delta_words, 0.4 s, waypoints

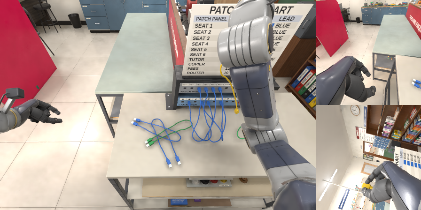R 200 14 444, -25 -45 86, 95 6 31, 2, tips 16 35 124, 16 59 125, 7 45 62, -10 43 56, -22 42 50. L -364 432 344, 46 85 28, 53 -1 -85, 15, tips 15 -26 124, 15 -69 125, 7 -43 74, -10 -40 66, -22 -39 60. Base. Head 0 47. Camera 1493, 0 73 68, 100 0 0

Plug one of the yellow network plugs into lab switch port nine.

R right 0 tipaway 0 close 1t501514496i502486495m500500500r500499500l501500500 L right 0 tipaway 0 close 1t500500500i500500500m500500500r500500499l500500500 B500500500 E499500
